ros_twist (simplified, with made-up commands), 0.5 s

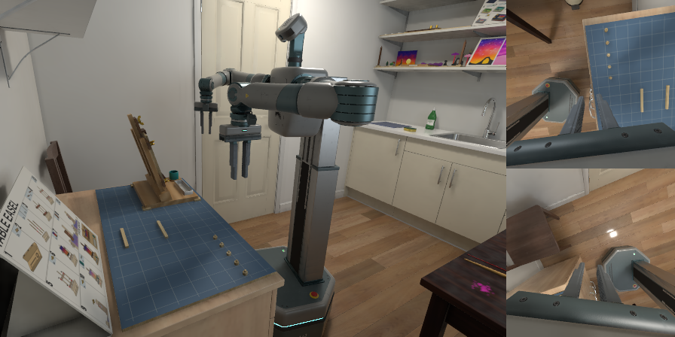R 394 -378 1016, 0 0 -100, -97 26 0, 30. L 394 376 1016, -1 0 -100, 97 26 -1, 30. Base. Camera 627 1224 1324, -30 -90 -31, -95 30 5

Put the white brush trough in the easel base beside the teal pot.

finished: true
